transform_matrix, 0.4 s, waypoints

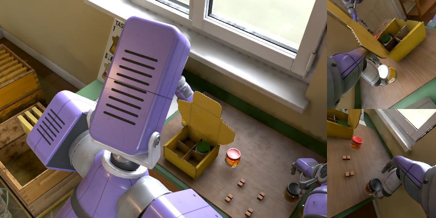R 587 -233 102, 0 0 -100, 63 77 0, 46, tips 15 6 125, 15 88 126, 6 44 74, -10 41 66. L 554 237 79, 18 1 -98, -3 100 0, 28, tips 15 -17 124, 16 -76 125, 6 -44 63, -10 -42 56. Base. Camera -141 -379 1071, 47 51 -72, 74 -67 0
right matrix: -0.773 0.635 0.002 0.587 0.635 0.773 0.000 -0.233 -0.002 0.001 -1.000 0.102; gripper: 0.046; thumb: 0.015 0.006 0.125; index: 0.015 0.088 0.126; middle: 0.006 0.044 0.074; ring: -0.010 0.041 0.066
left matrix: -0.984 -0.029 0.176 0.554 -0.028 1.000 0.006 0.237 -0.176 0.001 -0.984 0.079; gripper: 0.028; thumb: 0.015 -0.017 0.124; index: 0.016 -0.076 0.125; middle: 0.006 -0.044 0.063; ring: -0.010 -0.042 0.056
base: 0.000 0.000 0.000

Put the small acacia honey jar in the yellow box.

right matrix: -0.773 0.635 0.002 0.586 0.635 0.773 0.000 -0.233 -0.002 0.001 -1.000 0.102; thumb: 0.015 0.005 0.125; index: 0.015 0.089 0.126; middle: 0.007 0.044 0.074; ring: -0.010 0.040 0.066
left matrix: -0.984 -0.028 0.176 0.553 -0.028 1.000 0.006 0.240 -0.176 0.001 -0.984 0.089; gripper: 0.013; thumb: 0.016 -0.038 0.120; index: 0.018 -0.055 0.121; ring: -0.010 -0.043 0.056
